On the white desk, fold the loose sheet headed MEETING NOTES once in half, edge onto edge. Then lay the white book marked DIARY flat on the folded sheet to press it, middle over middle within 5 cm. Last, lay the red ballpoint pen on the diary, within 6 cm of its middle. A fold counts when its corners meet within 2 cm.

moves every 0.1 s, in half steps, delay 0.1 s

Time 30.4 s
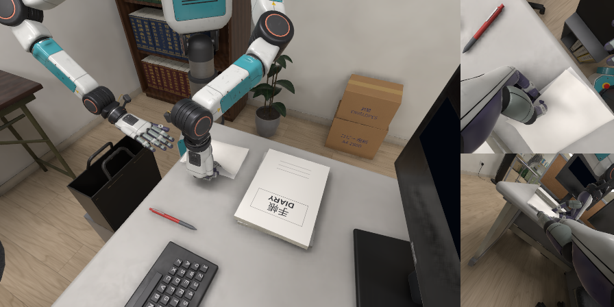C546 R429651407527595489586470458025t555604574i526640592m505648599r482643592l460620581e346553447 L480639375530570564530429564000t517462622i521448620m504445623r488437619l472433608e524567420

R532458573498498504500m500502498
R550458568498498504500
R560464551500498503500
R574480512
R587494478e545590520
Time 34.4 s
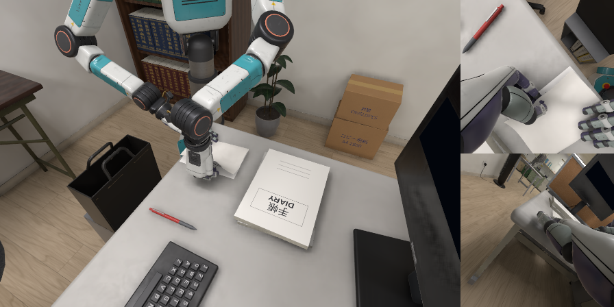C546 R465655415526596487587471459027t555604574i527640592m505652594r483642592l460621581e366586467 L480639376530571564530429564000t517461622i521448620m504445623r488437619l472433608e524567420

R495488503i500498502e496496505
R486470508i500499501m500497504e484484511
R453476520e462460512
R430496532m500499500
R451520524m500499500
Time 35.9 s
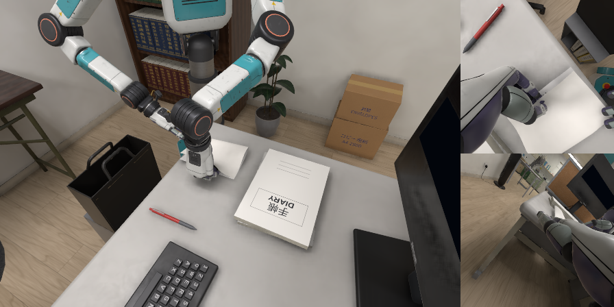C546 R454656420527595487586470460028t555604574i526641592m504652594r483642591l460620581e358577468 L480639375530571564530429564000t517461622i521448620m504445623r488437619l472433608e524567420

R507456475m500497503r500499500
R517470454503500500500m500503497r500502498
R523486435503498498500i499500500m500504496r501502499
R526500428
R518518449m500501498r500501499
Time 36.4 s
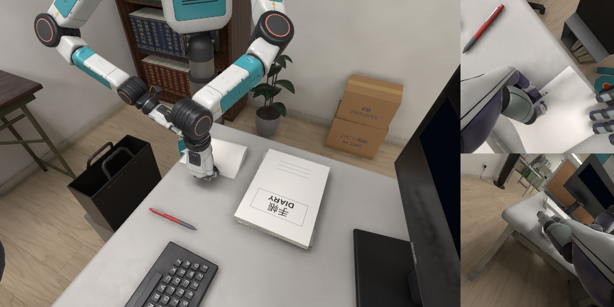C546 R457648411526596489587472460025t555604574i527640593m504649599r482641594l460620581e358577461 L480639376530571564530429564000t517461622i521448620m504445623r488437619l472433608e524567420

R508532477499500498500m500501498
R501538494m500500499
R500536500
R501522502
Rm500498502
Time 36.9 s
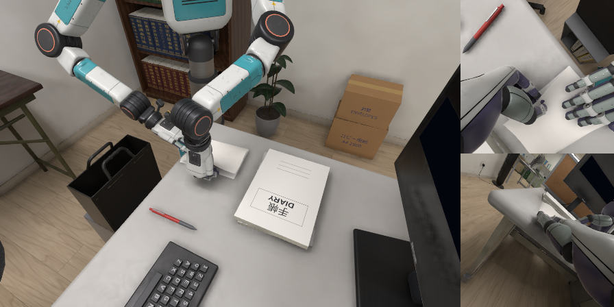C546 R460655403528595489587470460027t555604574i526640592m504651595r482643591l460621581e362580453 L480639376530571564530429564001t517462622i521447620m504445623r488437619l472433608e524567420

R497508502m500497504r501497503
Rr501497504
Ri501498502m501496505
Ri501498503m501496506r501496505
hold
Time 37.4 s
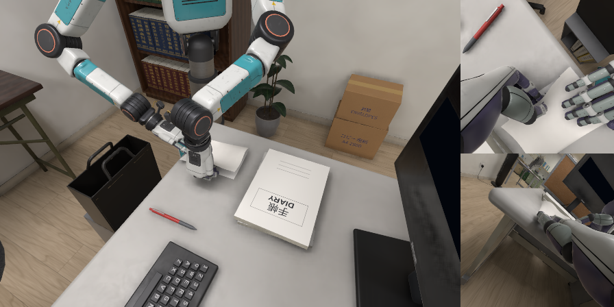C546 R460656403529595488586469460028t555604574i527641591m504652594r482643590l460621581e362580452 L480639376530571564530429564001t517462623i521447620m504445623r488437619l472433608e524567420

Rm500495507r501496505
Ri500498503m500495506r500496505
Rm500495506r500496505 Lt498502500i500495502m500496500r500504500l500506500
R498508504i500498502m500495506r500496505 L500498500t497507499i499488503m500493500r500501500l500502500
L500496500t497511499i499483503m500490500r500496500l500498500
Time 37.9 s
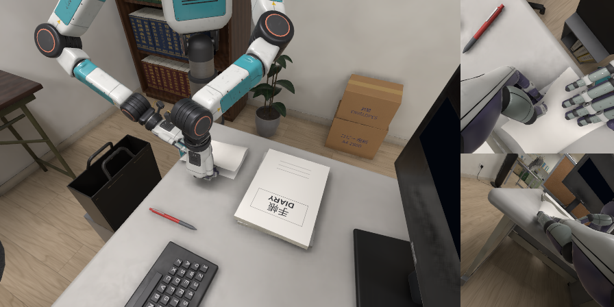C546 R460656403529595487586468460027t555604574i527641592m505651595r482642592l460621581e361580452 L480639376530571564530429564002t517462623i521446621m504444623r488437619l472434608e524567420

Rm500494506r500496504 L500494500t499511500m500488500r500491500l500492500
Ri500498502 L500496500t500508500i500487501m501488500l500493500
Rm500494507r501496504 L497498492i501487500m501489500
L492496481i501487500m501490501r500498500
Rm501494507 L486494466i501488500
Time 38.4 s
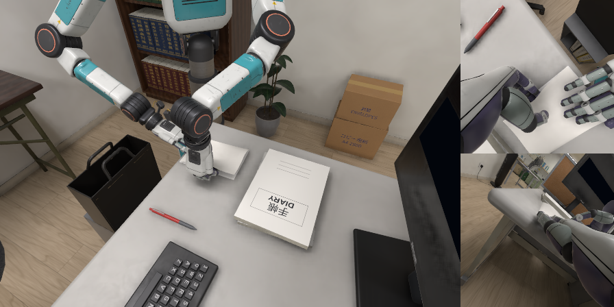C546 R460655403529595487586468460026t555604574i526640592m504651596r482641593l460621581e362580452 L479638375530570564530429564027t515475622i521434622m505432621r488430619l472428608e523566420

L481488455i500489500m499493501
Rm501493507 L481462462i500492500m499495501
Rm501493507 L486434473496500501500i500497501m499501501
Rm501493508r501497504 L492428474486500505500i500505500m500505500e536462482
L494440475478500510500i500507500m500505500e561470486
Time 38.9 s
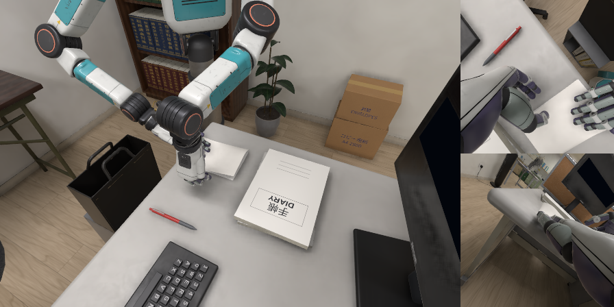C546 R460655403529595487586468460026t555604574i527640592m504650596r482641593l460621581e362580452 L475630366530571564530430565037t515475622i521422623m504425623r488430619l472428608e515560416

Ri500499501 L496462476471500515500i500506500e567490497
Rr502497503 L494482475470500516500
L494490475469500515500e549502507
Rm502493508r502498503 L493492476469502515500e547502508
L494492475467502516500e544506511
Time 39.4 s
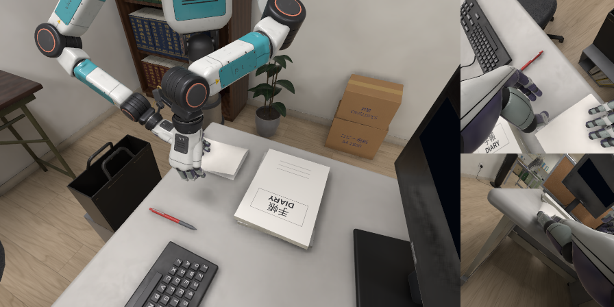C546 R460655403529595487586468460026t555604574i527640592m504650596r482641593l460621581e362580452 L473621358520589542537454580031t515476622i521430623m504429623r488430619l472428608e530556416

Ri500500501m501492509 L494494475470500516500
Rm501492509r501498502 L494494475470500516500
Rr501498502 L494492475469500515500
Ri499499501 L495492479470502513500
Rm501491509r501498502 L495496482473502514500
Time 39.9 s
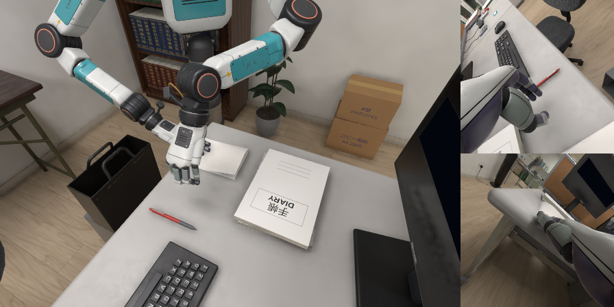C546 R460655403529595487586468460027t555604574i527640592m505651596r483641593l460621581e362580452 L471619350507599513543486589031t515476622i521430623m504429623r488430619l472428608e540559419

Ri499500500 L496498488484500509500
Rr501498502 L499500496495500503500
Rm501491510
hold
hold
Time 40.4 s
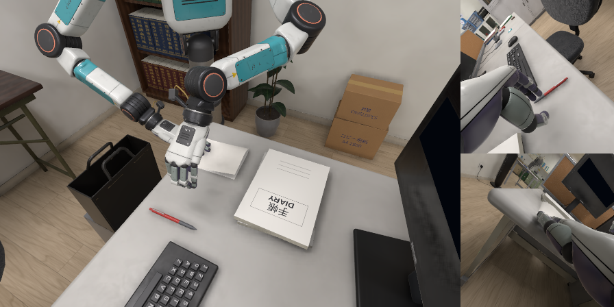C546 R460655403529595487586468460027t555604574i526640592m505650596r483641593l460621581e362580452 L470618347500600500544500590031t515476622i521430623m504429623r488430619l472428608e543562422

Rr500498502
Rm500490511
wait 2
Ri501500500 Ll500499500
Rr500499502 Lt500502501i499496501m500503499
Rm501489511 Lt500512502i498485500m500514493r500508497l501502500
Lt500524502i496475498m501523484r501523487l504519496
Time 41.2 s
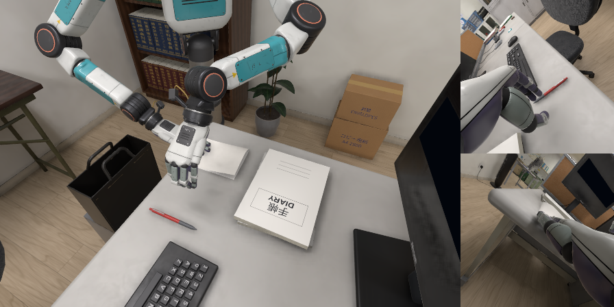C546 R460655403529595487586468460027t555604574i527640592m504650596r483641593l460621581e361580452 L470618347500600500544500590032t515476622i521429623m504430623r488430619l472427608e543562422

Lt500529500i495473495m502527474r503535470l508534481
Lm502517476r503527469l508533470
Rm501489511r500499501 Lt500513498m501509485r502515474l505520469
Lm500505493r501505487l503507483
Lm500503493r500501495
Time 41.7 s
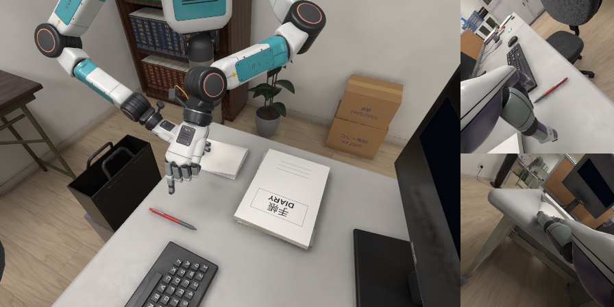C546 R460655403529595487586468460026t555604574i527640592m504650596r483641593l460621581e362580452 L470618347500600500544500590063t515507623i515398619m506461593r491467585l480466581e543562422

L500498497t500499499i500501500r500501497l502500495
Rm501489512 L494498485t500495500i500504502l501500496
L484496467t500492500i500507502
Rm501488512 L473494451t501490500i500509502
L469492441t500490499i499508502l501500500
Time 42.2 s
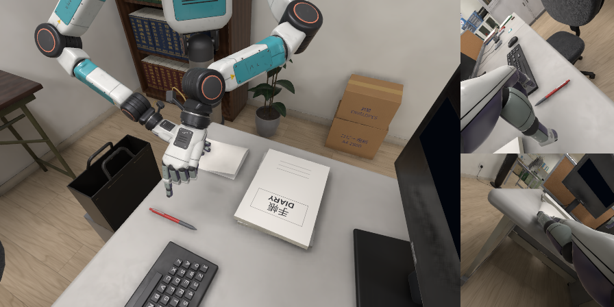C546 R460655403529595487586468460026t555604574i527640592m504650596r483641593l460621581e362580452 L468618343500600500544500590058t515505622i515401620m506463587r491469579l481468571e540561420

L474492445t500490494i500508497
L479492456t500489488i500509491e447474481
Rr499500500 L488496476t501491487i501510486e472478488
Rm501488512 L497498492i500504493
L502500499t500497495i500504493
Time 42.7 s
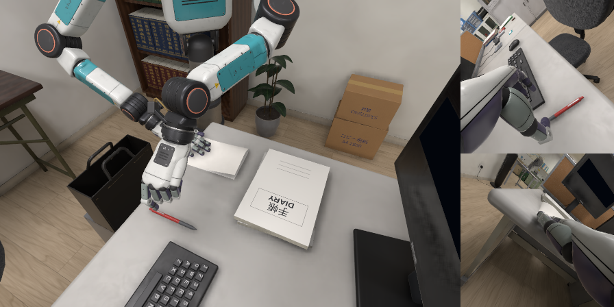C546 R460655403530595487586468460026t555604574i527640592m504650596r483641593l460621581e361580452 L462616331500600501544500590033t516488611i515416613m506463586r491469579l481468571e525555414

Lt499495499i500504500r500500498l501500499
Lt500499499i500501498r500500499l501500500
R497508502r501500500e503510508 L500504500i500500498e497522507
Rm501488513e501516509 L500514500e492546513
Re497520510 L498524501e489560512
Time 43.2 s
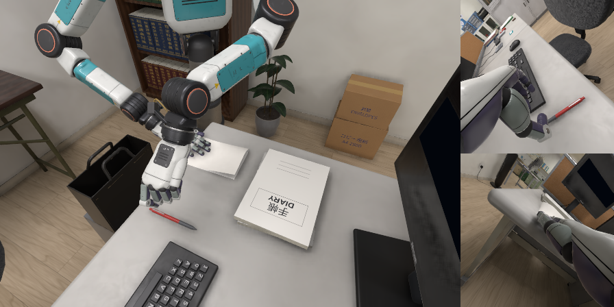C546 R460655403529595487586468460026t555604574i527640592m505650597r482641593l460621581e362581453 L462617330500600500544500590027t516484607i516420608m506463586r491469578l482468570e524557415

Re495524511 L500530500e491564511
R498508504e495528511 L500532500e490566510
R498508504505500507500e496528508 L500532500e488564511
Rm501488512e497526507 L500528500e487558509
Re499522506 L502522499e487548509
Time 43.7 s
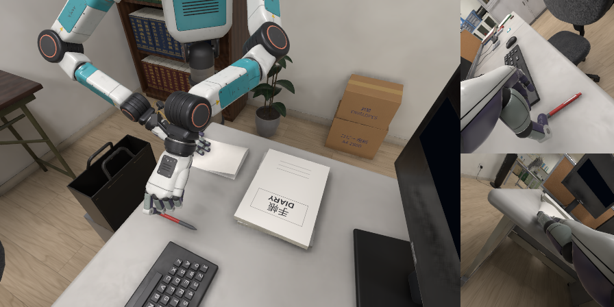C546 R460655403530595487586468460026t555604574i527640592m505650597r483641593l460621581e359586455 L462625331500600500544500590028t516484607i516420607m506463586r491469578l482468570e521574418

R498510504 L502514499e487536509
Rm500487512 Le486522508
Rm500487512
hold
hold
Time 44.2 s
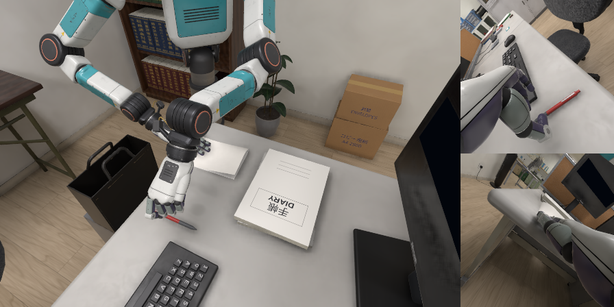C546 R460655403530595487586468460026t555604574i527640592m505650597r483641593l460621581e359589455 L462628330500600500544500590028t516484607i516420607m506463586r491469578l482468570e518583420

L498532501t500498499i500502498e503500500
L500560500t501495498i501505499e502496499
L502564499e499496498
Rm500487513 L500552500t501496498i501505500e495494496
L500542500t500496499i500505500e495494496
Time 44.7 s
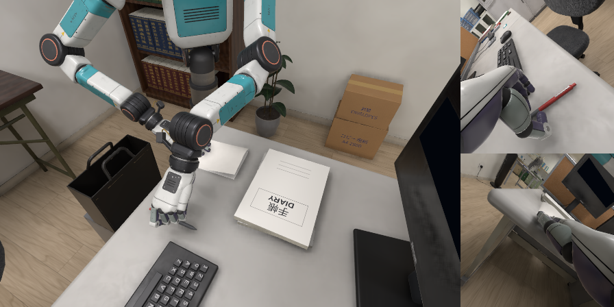C546 R460655403529595487586468460026t555604574i527640592m504650596r483641593l460621581e359589455 L462638330500600500544500590022t517480605i517424606m506464586r491469578l482468570e518582420

L502532499t500495499i500505500e495494496
L500518500i500505500e496496498
Rm500487514 Lt501497500i501505500e498498501
L500506503t501498500i501505500
Lt501498500i501505500
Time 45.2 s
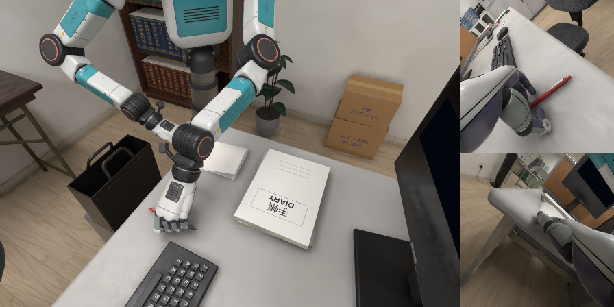C546 R460655403529595487586468460026t555604574i527640592m504650596r483641593l460621581e359589455 L462645330500600500544500590013t517475604i517431605m506464586r491469578l482468570e516581419

Lt500497500i500504500
Lt500497500i500504500
Lt499497500i500504500
Rm501487513 Lt500497500i501504500
Lt500497500i501504500
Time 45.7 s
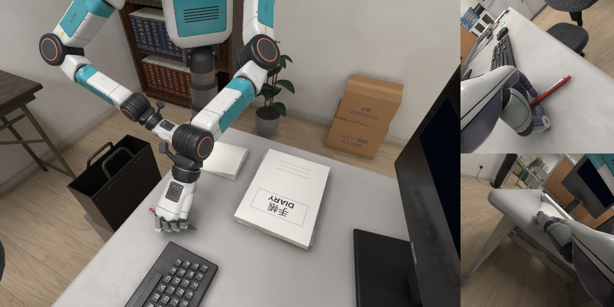C546 R460655403530595487586468460026t555604574i527640592m504650597r483641593l460621581e358589455 L461645330500600500544500590005t518470604i518437604m506464586r491469578l482468570e516581419

Lt500497500i500504500
Lt500496500i500504499
Rm500487512 Li500504499
Lt500496500i500504499
Lt500500499i500501500
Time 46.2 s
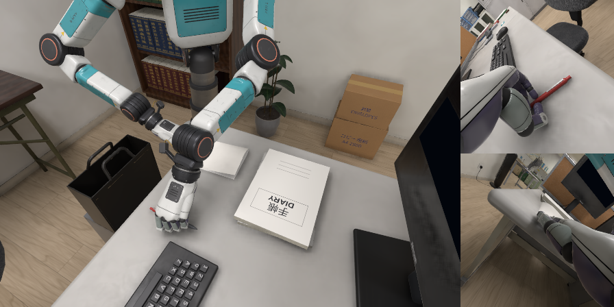C546 R460655403530595487586468460026t555604574i527640592m504650597r483641593l460621581e359589455 L462645330500600500544500590000t517465604i519443603m506464586r491469578l482468570e516581419

Lt501498498i501503498m500501498r500501498l501500499
Lm501502496r500501496l501501497
Lt501496499i501504498m501502496l502501496
L501500502t500497499m500502496r500501496l502501496
L500494500m500501496r500501496l501500497
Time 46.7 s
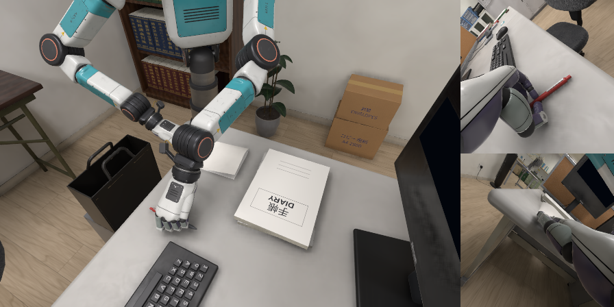C546 R460655403530595487586468460026t555604574i527640592m504650597r483641593l460621581e359589455 L462646330500600500544500590000t518464603i520444603m507465583r491470575l482469567e516581419

L500482500m500501496r500501496l501500497e514488492
L500448500e536470482
Rm501486513 L504424502499504498500t500496498i501505498m500500497r500500496l501500498e553452475
L512432514500516500500i501506497m500500497l501500498e562454481
L522456524501528502500t500495497m500501496r500501496l501500497e563466492
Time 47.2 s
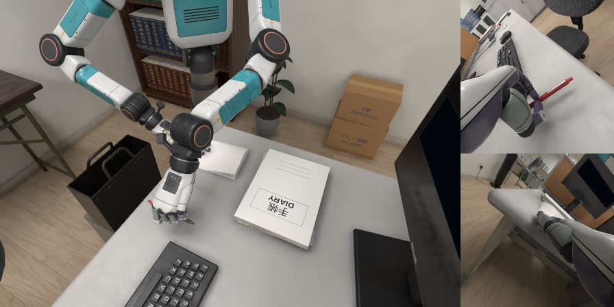C546 R460655403530595487586468460026t555604574i527640592m504650597r483641593l460621581e359589455 L462635330500600499545501589000t518463604i520445603m507467578r492471571l483469563e524575416

Rm500487513 L526478526501534502500t500493496i500507496m500501496r500501496l501500497e554482501
L527492525502536499500
L527500528502536499500m500500497r500500496l500500498
L527498528501534502500e539494507
Rm500486514 L527500528501534502500e533494506
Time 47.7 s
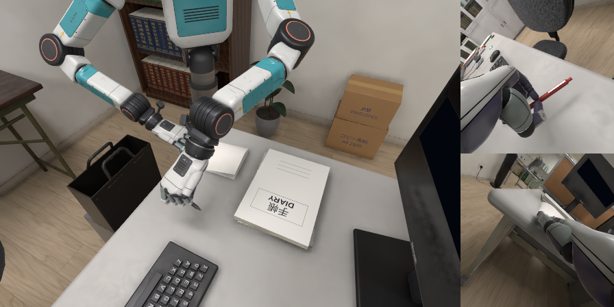C546 R460655403530595487586468460026t555604574i527640592m505650596r483641593l460621581e359589455 L469629337501600499570500571000t518463604i519445603m507467573r492472566l483469558e538570416

L526500526500534500500
L526500526500534500500m500500498r500500498l501500500
L526500526503534500500
L526500526503534500500
L527500528500534500500
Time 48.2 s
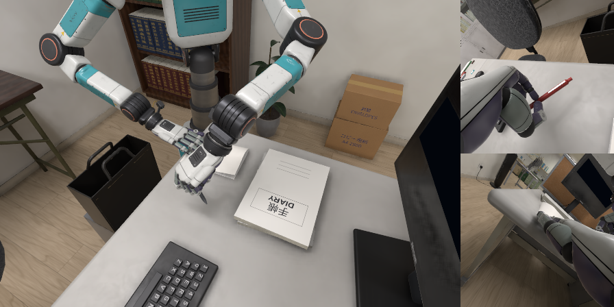C546 R460655403530595487586468460026t555604574i527640592m504650597r483641593l460621581e359589455 L476629345500600500589500545000t518463604i519445603m507467570r492472564l483469557e546570418

L527500528500534500500
L526500526500534500500
L526500526502534499500
L526500526502534499500
L526500526500534500500
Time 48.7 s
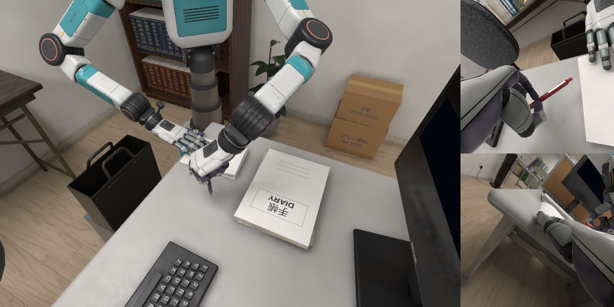C546 R460655403530595487586467460026t555604574i527640592m504650597r483641593l460621581e359589455 L483629353500600499599500513000t518463604i519445603m507467570r492472564l483469557e550572421

L527500528500534500500e510494500
L527500528502534499500e509492499
Rm500487513 L526500526502534499500e504494499
L524500527502534499500
L526500526502534499500
